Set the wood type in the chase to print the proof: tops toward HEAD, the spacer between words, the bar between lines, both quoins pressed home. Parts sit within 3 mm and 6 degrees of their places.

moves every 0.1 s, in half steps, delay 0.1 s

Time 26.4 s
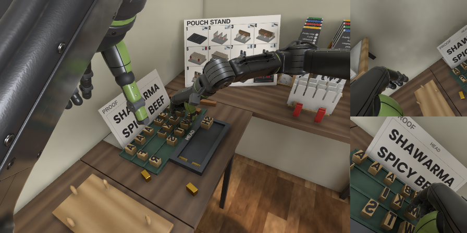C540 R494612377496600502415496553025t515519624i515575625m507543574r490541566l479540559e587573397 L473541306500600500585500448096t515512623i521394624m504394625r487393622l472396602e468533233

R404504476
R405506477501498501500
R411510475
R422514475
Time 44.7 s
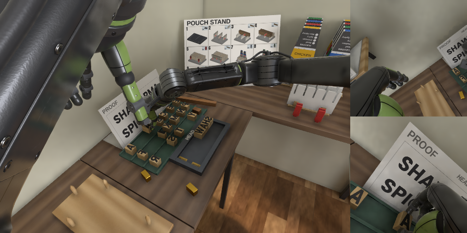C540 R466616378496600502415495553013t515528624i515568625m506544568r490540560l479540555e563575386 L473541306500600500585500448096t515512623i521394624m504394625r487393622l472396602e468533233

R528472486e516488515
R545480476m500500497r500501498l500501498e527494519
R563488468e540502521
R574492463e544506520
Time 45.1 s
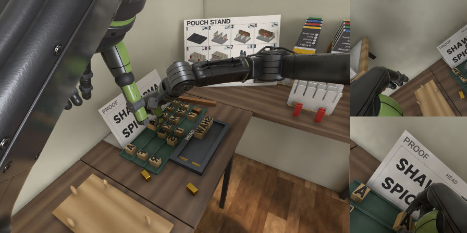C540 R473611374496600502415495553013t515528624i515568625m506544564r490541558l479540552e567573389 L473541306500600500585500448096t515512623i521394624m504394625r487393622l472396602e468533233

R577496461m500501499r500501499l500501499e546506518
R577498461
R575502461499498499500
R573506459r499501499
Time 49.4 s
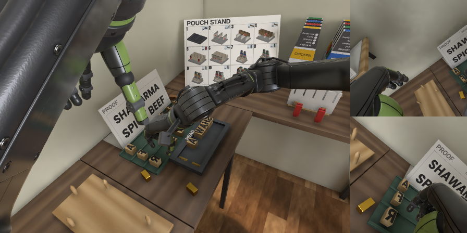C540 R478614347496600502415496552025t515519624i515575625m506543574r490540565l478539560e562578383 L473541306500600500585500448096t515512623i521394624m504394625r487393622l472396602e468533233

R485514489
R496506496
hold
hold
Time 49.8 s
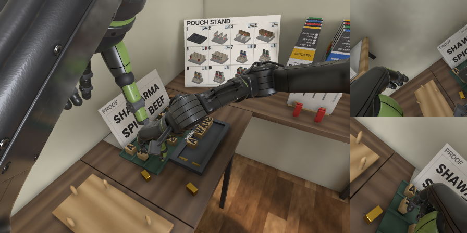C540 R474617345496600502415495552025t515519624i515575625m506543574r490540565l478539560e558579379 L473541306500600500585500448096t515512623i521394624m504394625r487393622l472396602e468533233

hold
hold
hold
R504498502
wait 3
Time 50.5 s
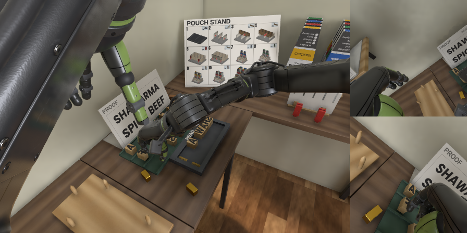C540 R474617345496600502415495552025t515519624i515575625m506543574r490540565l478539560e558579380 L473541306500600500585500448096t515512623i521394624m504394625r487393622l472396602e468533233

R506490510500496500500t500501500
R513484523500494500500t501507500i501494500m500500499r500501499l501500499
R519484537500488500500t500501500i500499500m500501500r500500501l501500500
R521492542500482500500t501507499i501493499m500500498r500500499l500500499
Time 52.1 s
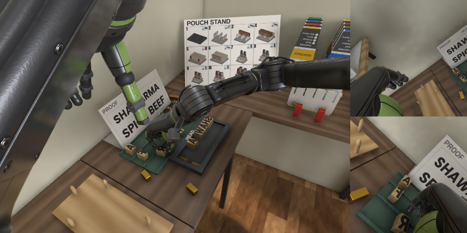C540 R479621355495600501408495538020t515522624i515571625m507543574r490540566l479539559e569580387 L473541306500600500585500448096t515512623i521394624m504394625r487393622l472396602e468533233

R501502499
hold
hold
Rt500505500i500496500
hold
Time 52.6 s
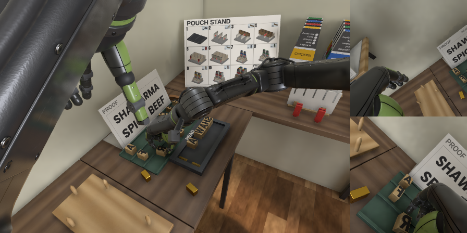C540 R479621355495600501408495538020t515522624i515571625m507543574r490540566l479539559e569580387 L473541306500600500585500448096t515512623i521394624m504394625r487393622l472396602e468533233

hold
Rt500499500i500496500
Rt500503500i500498500
Rt501510498i501492498m500500498r500500498l500500499
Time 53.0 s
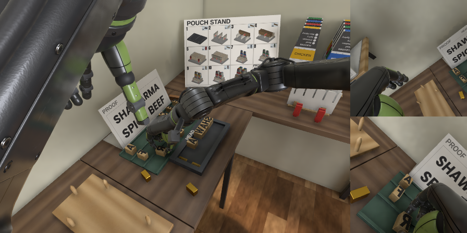C540 R479621355495600501408495538016t515524624i515568625m507543574r490540566l479539559e569580387 L473541306500600500585500448096t515512623i521394624m504394625r487393622l472396602e468533233

Rt502517496i502487496m500500497r500500497l501500497
Rt501518495i502485496m500500497
R501494499t501518495i502485496m500500497r500500497
R501478499m500500497r500500497l501500498
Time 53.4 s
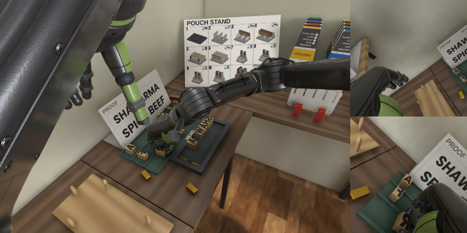C540 R479621355495600501408495539013t515527624i515567625m507543571r490540563l479539557e569580387 L473541306500600500585500448096t515512623i521394624m504394625r487393622l472396602e468533233

R500460497m500500497l500500498e491478508
R503458497i502484495m500500497r500500497l500500498
R511462498500504500500m500500497l500500498
R528472499500506500500m500500497r500500497l500501498
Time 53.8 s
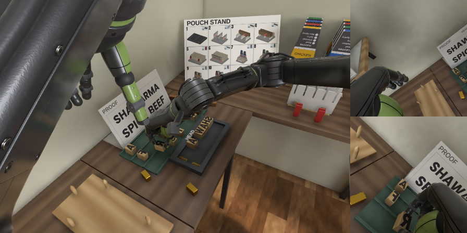C540 R479614354495600501408495539013t514527624i515567625m507544567r490540560l479539554e568577388 L473541306500600500585500448096t515512623i521394624m504394625r487393622l472396602e468533233

R548484500500508500500
R565492498500510500500m500501497r499501498l500501498
R575496495500510500500
R571504496501510499500
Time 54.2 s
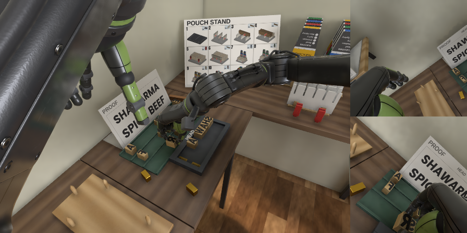C540 R490611354495600501411495545013t514527624i515566625m507544564r490541557l479540552e573577391 L473541306500600500585500448096t515512623i521394624m504394625r487393622l472396602e468533233

R558512496501510499500m500501499r500501499l500501499
R537518497500508497500
R520522498500506497500e511506501
R507514499500504500500r500502499l500501500e503500500
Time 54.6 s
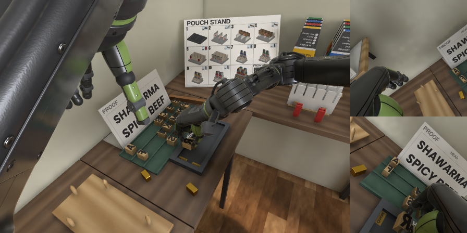C540 R501615354496600502414495551014t514527624i515566625m507545563r490542556l478541551e581579392 L473541306500600500585500448096t515512623i521394624m504394625r487393622l472396602e468533233

hold
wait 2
R501498499
R501500499
R501510504500498500500
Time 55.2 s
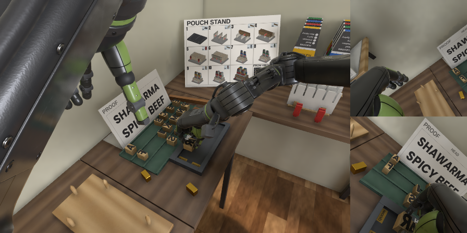C540 R501616354496600502415495552014t514527624i515566625m507545563r490543556l478542551e581579392 L473541306500600500585500448096t515512623i521394624m504394625r487393622l472396602e468533233

R502518509
R504520510500498500500
R502516509
R500510506
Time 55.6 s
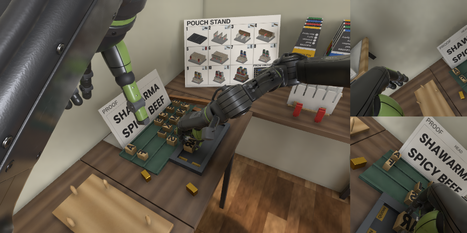C540 R501620356496600502414495551014t514527624i515566625m507545563r490543556l478542551e583580393 L473541306500600500585500448096t515512623i521394624m504394625r487393622l472396602e468533233

R500504503
hold
hold
hold
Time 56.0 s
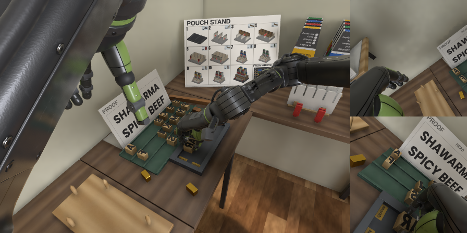C540 R501621357496600502414495550014t514527624i515566625m507545563r490543556l478542551e584580393 L473541306500600500585500448096t515512623i521394624m504394625r487393622l472396602e468533233

Rt501509498i501492498
Rt500499500i500499500
Rt500498500i500502500
Rt500496500i500504500
Rt500494500i500507500m500499503r500499502l500499501
Rt500494500i500507500m500499506r500496504l501498505
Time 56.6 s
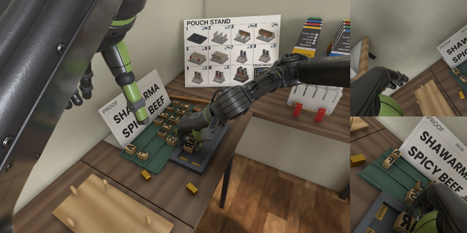C540 R501621357496600502414495550018t514524624i515569625m507545563r490543556l478542551e584580393 L473541306500600500585500448096t515512623i521394624m504394625r487393622l472396602e468533233

Ri500504500r500499505l500499503
Rm499500506r500499503l501498505
R501488499t501500500m499500506r500501505l501499504
R501472499m500499505l501499504
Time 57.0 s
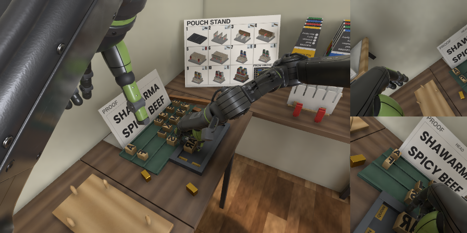C540 R501621357496600502414495550026t514518624i515575625m507544569r490541560l478540555e584580393 L473541306500600500585500448096t515512623i521394624m504394625r487393622l472396602e468533233

R498466507m500500502l500500502
R493472522m500500501r500500502l500500502
R484480546m500500501l500500501
R476480572500502500500r500499501
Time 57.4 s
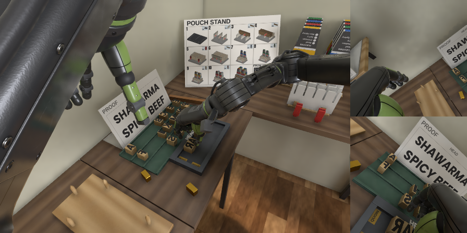C540 R500615360496600502414495550025t515519624i515575625m506544573r490541565l479539559e585577395 L473541306500600500585500448096t515512623i521394624m504394625r487393622l472396602e468533233

R471484587r500499501
R470490593
R473498590e511480509
R477506582501502501500e505484506
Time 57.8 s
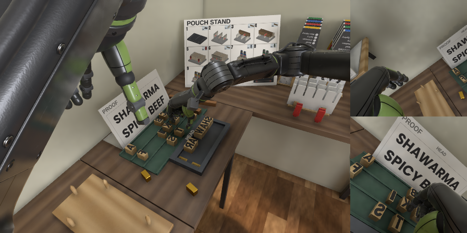C540 R493613379496600502414496551025t515519624i515575625m506543574r490540566l479539560e587572397 L473541306500600500585500448096t515512623i521394624m504394625r487393622l472396602e468533233

R480514568
R486518542
R492514518
R497506505
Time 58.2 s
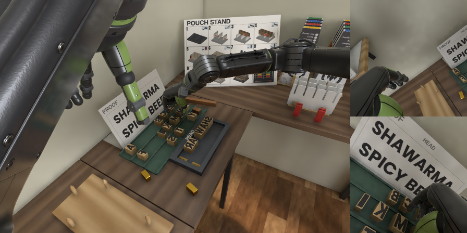C540 R489616392496600502415496552025t515519624i515575625m506543574r490540566l479539560e588571397 L473541306500600500585500448096t515512623i521394624m504394625r487393622l472396602e468533233

hold
hold
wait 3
R502498496
hold
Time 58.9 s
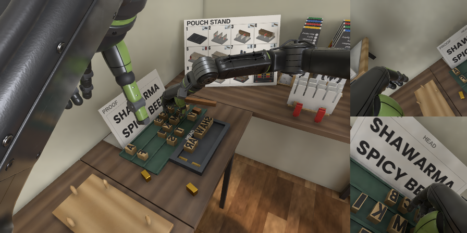C540 R489617392496600502415495552025t515519624i515575625m506543574r490540566l479539560e587572397 L473541306500600500585500448096t515512623i521394624m504394625r487393622l472396602e468533233

hold
R500496497
hold
R500498497t500503500i500496500
R501506499t500505500i501496500
R501516499t500503500i500497500
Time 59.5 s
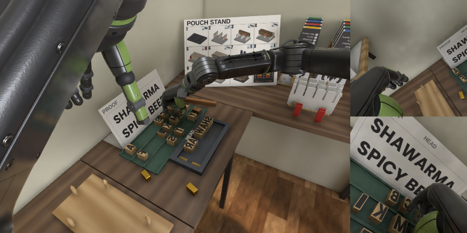C540 R489618392496600502415495552022t515521624i515573625m506543574r490540566l479539560e587572397 L473541306500600500585500448096t515512623i521394624m504394625r487393622l472396602e468533233

R501518499t500505499i500496499r500500499
R501514499t500499500i500501500r499500500
R501508499t500505499i500495499m500500499r500500499l500500499
Rt500510498i501490498m500500497r500500497l501500497
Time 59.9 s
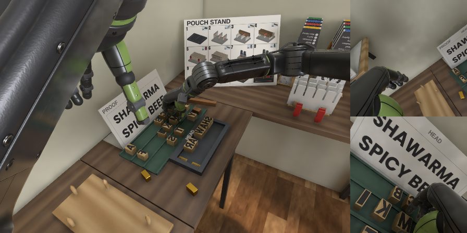C540 R489621392496600502415495552018t515524624i515571625m506543574r490540566l479539560e588574396 L473541306500600500585500448096t515512623i521394624m504394625r487393622l472396602e468533233

Rt501514497i502486497
Rt500496501i500503501m500500501r500500501l500500501
Rt500494501i499505501r500500502l500500502
Rt500494501i499505501
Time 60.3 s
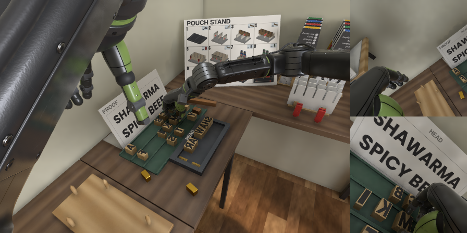C540 R489621392496600502415495552015t515526624i516569625m506543572r490540564l479539558e588574396 L473541306500600500585500448096t515512623i521394624m504394625r487393622l472396602e468533233

Rt500500501i499501501r500500501
Rt500505500i500496500m500500501
Rt500506500i500494500
Rt500506500i500493500
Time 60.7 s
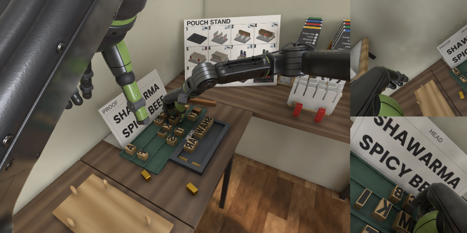C540 R489621392496600502415495552015t515526625i515569626m506543574r490540566l479539559e588574396 L473541306500600500585500448096t515512623i521394624m504394625r487393622l472396602e468533233

Rt500504499i500496499
Rt501510497i502490497m500500498r500501498l500500498
Rt501516495i502484495m500500497r500500497
R501486499t501517495i502484495l501500497
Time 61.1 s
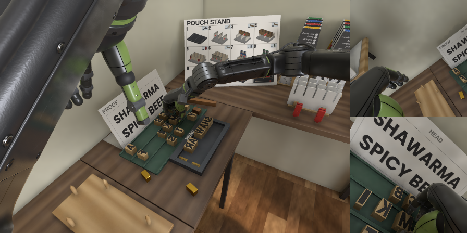C540 R489621392496600502415495552013t515527624i515567625m506543573r490540565l479539558e588574396 L473541306500600500585500448096t515512623i521394624m504394625r487393622l472396602e468533233

R500468497t501517495m500500497r500500497
R500458494i503484495m500500497r500500497l501501498
R502460490m500500497l500500498
R506468473m500500497r500500497l500500498
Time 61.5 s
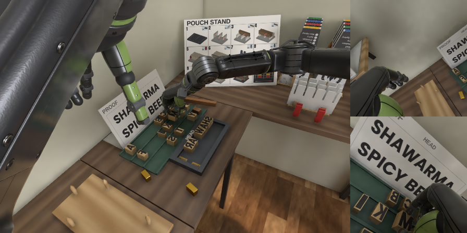C540 R489615392496600502415495552012t515528624i515567625m507543570r490540561l479540556e587572397 L473541306500600500585500448096t515512623i521394624m504394625r487393622l472396602e468533233

R510478454
R514484434m500500497r500501497l500501498
R518490420
R518494415m500500497l500501498e478506493
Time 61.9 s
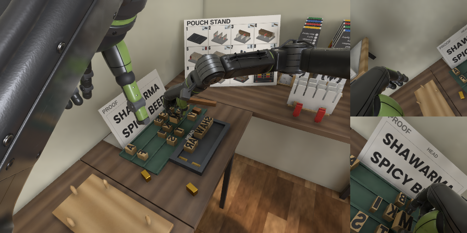C540 R491611381495600502415495552012t515528624i516567625m507543566r490540558l479540553e586572397 L473541306500600500585500448096t515512623i521394624m504394625r487393622l472396602e468533233

R518498412r499501498
R518500412
R518504412m500501499l500501499
R516508422t502517495r500502499
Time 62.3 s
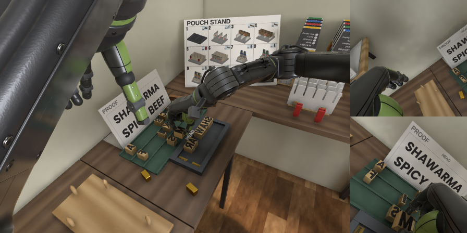C540 R495611362495600502415495552012t515528624i516567625m507543564r490541556l478541552e581574394 L473541306500600500585500448096t515512623i521394624m504394625r487393622l472396602e468533233

R514514434
R510516454
R506520473
R504516489
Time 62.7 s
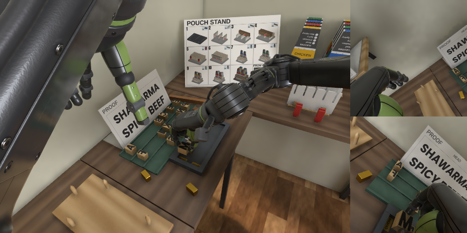C540 R498614349495600502415495552013t515528624i516567625m507544563r490543556l478542551e575579390 L473541306500600500585500448096t515512623i521394624m504394625r487393622l472396602e468533233

hold
hold
R503508503500502500500
R504516507500506500500
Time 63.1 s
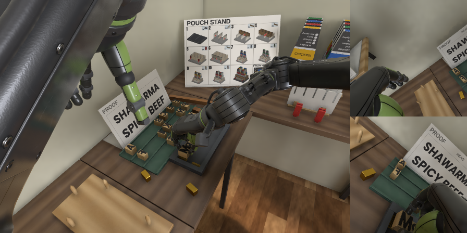C540 R498616349496600502415495552013t515528624i516567625m507544563r490543556l478542551e575581389 L473541306500600500585500448096t515512623i521394624m504394625r487393622l472396602e468533233

R502518509
R502514509
R500508506e503496503
R500504503
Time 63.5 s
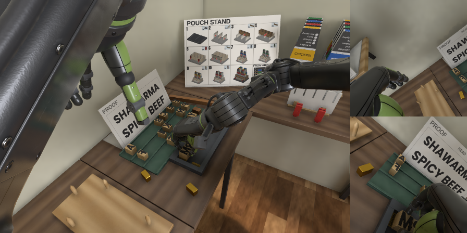C540 R498620351496600502416495554013t515528624i516567625m507544563r490543556l478542551e576582389 L473541306500600500585500448096t515512623i521394624m504394625r487393622l472396602e468533233

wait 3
Rt501509498i501492498
Rt499500500i500499500
Rt500498500i500502500
Rt500496500i500504500
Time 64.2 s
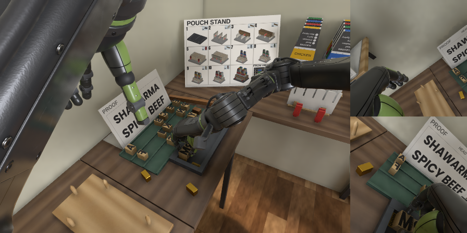C540 R498621351496600502416495554015t515526624i515568625m507544563r490543556l478542551e577582389 L473541306500600500585500448096t515512623i521394624m504394625r487393622l472396602e468533233

Rt500493500i500506500m500499503r500499502l500499501
Rt500493500i500506500m500500506r500497503l500499503
Rt500495500i500503500m500500506r500499505l500499503
Rt500498500m500500506r500499504l501498506
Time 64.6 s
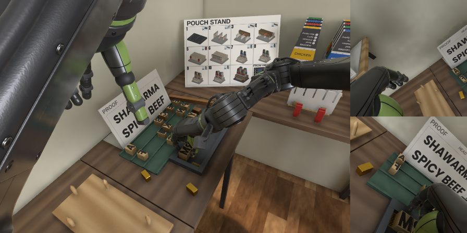C540 R498621351496600502416495554023t515521624i515574625m507544566r490542557l478541552e577582389 L473541306500600500585500448096t515512623i521394624m504394625r487393622l472396602e468533233

R501490499m500500505r500501505
R501474499r500499505l500500503
R502468506500504500500m500500502r500499504l500500502
R502472517500508500500
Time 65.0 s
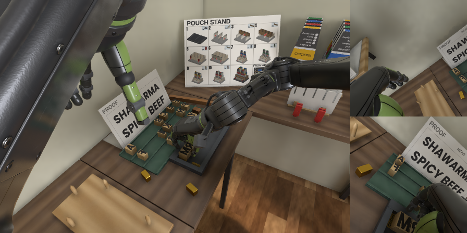C540 R498618351496600502416495554026t515518624i515575625m507544573r490541563l478539558e576581390 L473541306500600500585500448096t515512623i521394624m504394625r487393622l472396602e468533233

R505478536500516500500
R508480554499526499500r500500501l501500501
R509484564499534499500
R507488571499536501500e515486511
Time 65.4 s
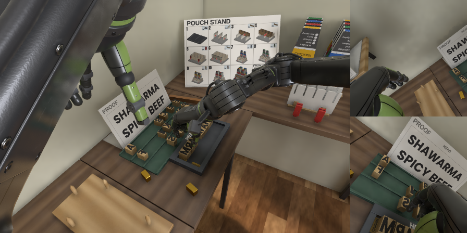C540 R499613360497600502425496567025t515518624i515575625m507544574r490540566l479539559e578578392 L473541306500600500585500448096t515512623i521394624m504394625r487393622l472396602e468533233

R508492573499536501500
R511494573500536500500
R511498570499534499500
R510498569499534499500
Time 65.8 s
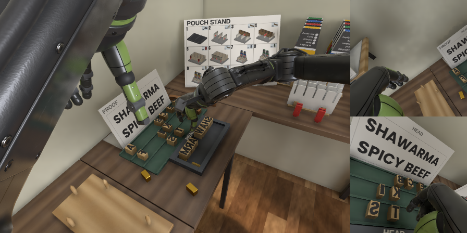C540 R500612376497600502446497584025t515518624i515575625m507544574r490540566l479539559e581576394 L473541306500600500585500448096t515512623i521394624m504394625r487393622l472396602e468533233

R510498569500536500500
R508498570500536500500
R508500573500534500500
R507500571500534500500e496490504
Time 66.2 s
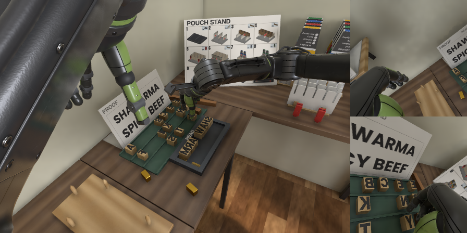C540 R502612390498600501467498595025t515518624i515575625m507544574r490540566l479539559e582576394 L473541306500600500585500448096t515512623i521394624m504394625r487393622l472396602e468533233

R508500570500536500500e493488504
R510500569500536500500
R511500570500534500500
R510502571499534499500
